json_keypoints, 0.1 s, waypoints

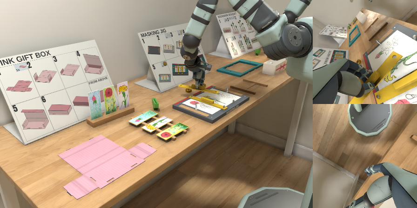R 339 -272 121, 0 -93 -37, 0 37 -93, 81, tips 12 -10 103, 20 89 104, 5 90 105, -8 34 55. L 369 329 74, 1 0 -100, -57 82 0, 7, tips 13 -29 104, 20 -48 105, 4 -48 105, -8 -36 48. Base. Camera -576 1011 531, 81 -41 -43, -45 -89 0
{"right": {"points": [339.7, -161.2, 166.0, 339.2, -291.3, 167.8, 339.2, -253.7, 74.5], "thumb": [12.2, -10.5, 103.2], "index": [19.8, 89.4, 104.2], "middle": [5.3, 89.5, 105.4], "ring": [-8.3, 33.6, 55.5]}, "left": {"points": [367.8, 328.3, 193.6, 361.2, 339.7, 73.5, 376.3, 317.8, 73.6], "thumb": [12.7, -29.2, 104.5], "index": [20.3, -48.5, 105.1], "middle": [4.5, -48.3, 105.1], "ring": [-8.3, -35.5, 47.6]}, "base": [0.0, 0.0, 0.000]}

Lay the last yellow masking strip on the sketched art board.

{"right": {"points": [339.8, -160.8, 166.2, 339.4, -290.8, 167.7, 339.4, -253.3, 74.8], "thumb": [12.3, -10.5, 103.4], "index": [19.8, 89.6, 104.1], "middle": [5.2, 89.3, 105.3], "ring": [-8.3, 33.5, 55.9]}, "left": {"points": [331.9, 263.1, 193.6, 328.8, 271.8, 73.6, 336.0, 253.1, 73.7], "thumb": [14.8, -51.0, 95.7], "index": [18.4, -39.5, 101.6], "middle": [4.3, -37.7, 100.1], "ring": [-8.2, -34.8, 48.2]}, "base": [0.0, -0.7, 0.000]}
